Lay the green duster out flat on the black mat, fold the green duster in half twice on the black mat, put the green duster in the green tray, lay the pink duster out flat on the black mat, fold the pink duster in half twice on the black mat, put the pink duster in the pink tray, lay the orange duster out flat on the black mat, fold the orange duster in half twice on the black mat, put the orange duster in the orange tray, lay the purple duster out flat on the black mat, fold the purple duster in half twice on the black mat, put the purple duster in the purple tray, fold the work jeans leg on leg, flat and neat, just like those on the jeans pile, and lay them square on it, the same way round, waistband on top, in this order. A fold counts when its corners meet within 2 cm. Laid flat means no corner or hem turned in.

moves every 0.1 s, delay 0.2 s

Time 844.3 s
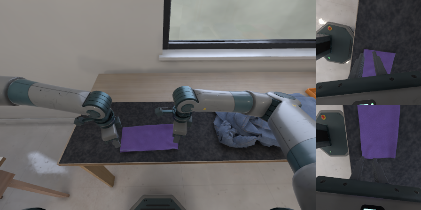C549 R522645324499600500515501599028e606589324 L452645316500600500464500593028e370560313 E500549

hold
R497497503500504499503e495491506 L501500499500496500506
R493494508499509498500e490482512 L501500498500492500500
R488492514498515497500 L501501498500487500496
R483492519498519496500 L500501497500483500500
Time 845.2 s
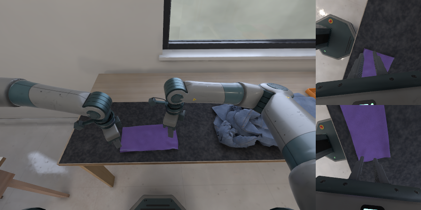C549 R515643331504600496539502592031e596582330 L452646316500600500444500583030e370561313 E500549

R470498518498524495500 L501501498500479500500
R468497516498524495500 L502501499500479500500
R467497515498524496500e459490512 L502501499500479500500
R466497514498523496500e460483512 L502501498500480500500
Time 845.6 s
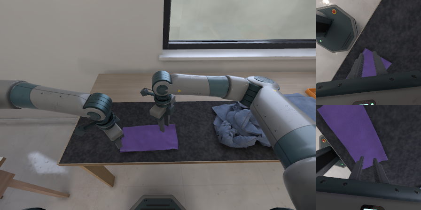C549 R506642337508599491562502579031e584580335 L453646315500600500426500567030e370564312 E500549

R465499513497523496500 L502501498500480500500
R463500513497523496500 L502502498500479499500
R460502511496523496500 L503504498500479499500
R455502510496523497500 L504505498500479499500
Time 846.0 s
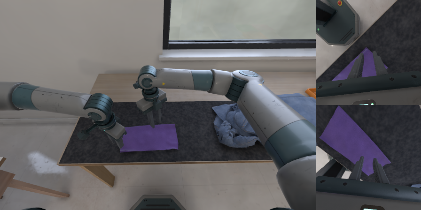C549 R495642341510598486580501560031e571576338 L453647315500600500413500549030e370566312 E500549

R450505509496523497500 L505507499500479499500
R446508507496523497500 L505508500500479498500
R445511505496523497500 L505510500500480498500e500509498
R445515502496523497500 L505511500500480498500
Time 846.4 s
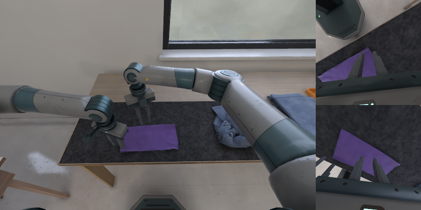C549 R480644344510597478592500538031e555577338 L454649315502600500404502528030e370569311 E500549

R445520498496521497500 L505512500500479498500
R448524495496519497500 L505512501500480498500
R458523494497514498500 L505510501500483499500
R470520493498509499500 L504507500500488499500
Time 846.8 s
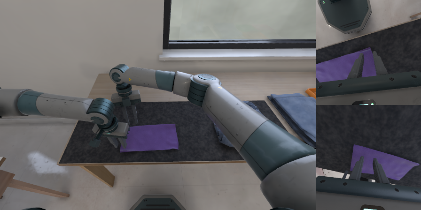C549 R463649345508595470599497516031e536580334 L456653315504600500400504506030e370572311 E500549

R484513495500505500500 L504504500500492499500
hold
hold
L501499499
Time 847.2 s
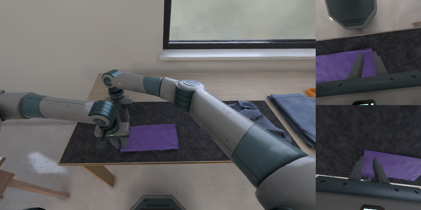C549 R455654343506595468600496507031e528583331 L457655316505600500400505494030e371574310 E500549

R500500499
hold
hold
hold
R500503500 L500503499
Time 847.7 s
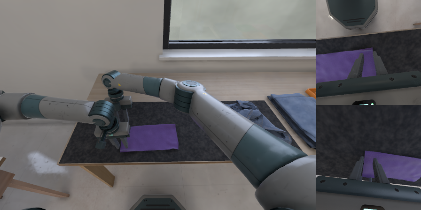C549 R455655343506595468600496507031e528583331 L457655316505600500400505494030e371574310 E500549

R499507501 L499508500
R499514501 L498515501
R499517500 L498519501
R500516500 L498518501
R500512499 L499514499
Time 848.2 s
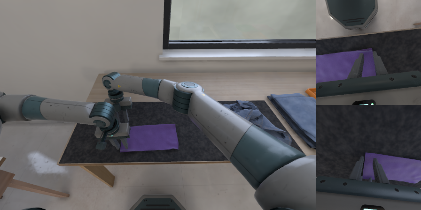C549 R454659343506595468600496507031e526584330 L456659316505600500400505494030e370577309 E500549

R501507499
hold
R501502498 L500503499
hold
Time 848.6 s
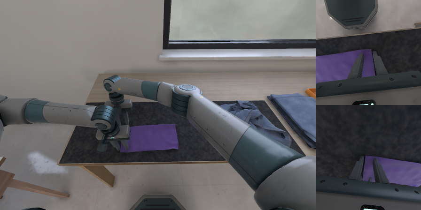C549 R454662344506595468600496507031e525586329 L456662316505600501400505494030e370578308 E500549

hold
R509502499500500500493 L508503499500500501493
R516503499 L515502500
R517503499 L515502499500500501496
hold
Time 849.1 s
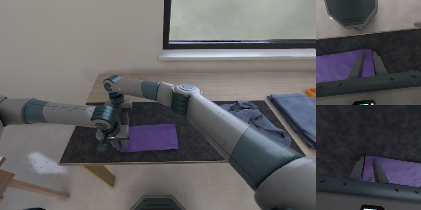C549 R455662344506595469600496507031e527586330 L457662317505600501400505494024e372579310 E500549

hold
R504503498499500500496
hold
R503503499
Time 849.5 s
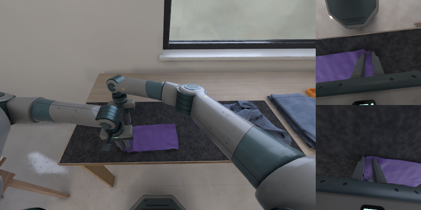C549 R458661344506595469600496507021e530586331 L459662317504600500400505494020e374580312 E500549

R503503499500500500500
hold
hold
hold
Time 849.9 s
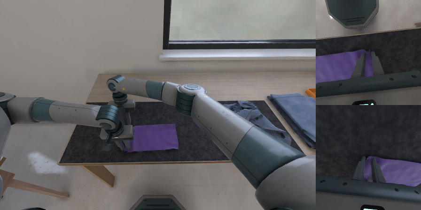C549 R458661344506595468600496507020e530586331 L460662317505600500400505494020e374580312 E500549

R503503499500500500493 L502503499500500500493
hold
R502503499500500500494 L501503499500500500495
hold
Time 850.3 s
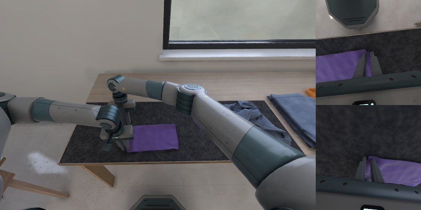C549 R458661344506595468600496507015e530586331 L460662317505600501400505494014e374580312 E500549

R502503499500500500497 L500503499500500500497
hold
R502503499500500500497 L500503500500500501497
hold
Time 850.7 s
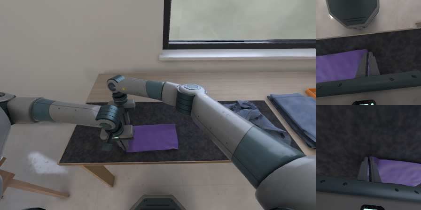C549 R458661344506595468600497507006e530586331 L460662317505600501400505494005e374580312 E500549

hold
hold
R504504500501500499497 L499503499
hold
hold
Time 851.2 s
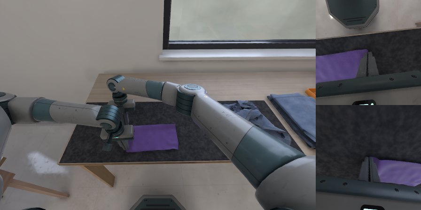C549 R457661344505595468600497508002e530586331 L460662317505600501400505494003e374580312 E500549

hold
R507498500500500500500 L501498499
R509492499500500501500 L503492499499500502500e506493507
R512485500500500502500 L507484500499500503500
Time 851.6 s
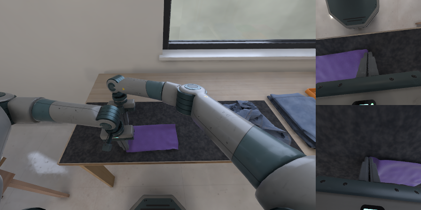C549 R458661344505595468600497508002e530586331 L460661317505600501400505494002e374580312 E500549

R514477501500500503500 L511476500500500504500
R515472501500501503500 L514473499500500504500
R516470501500501504500 L515472500500500504500
R518472501500500504500 L516472500500500504500
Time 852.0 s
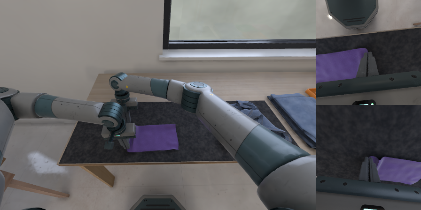C549 R462656344503595468600500507002e537585333 L462656317501600501400502494002e378576316 E500549

R519474501500500504500 L517473500500500504500
R520476501499500504500 L520474498500501504500
R521477501499500504500 L521476498499500504500
R522478501500500504500 L523478498499500505500
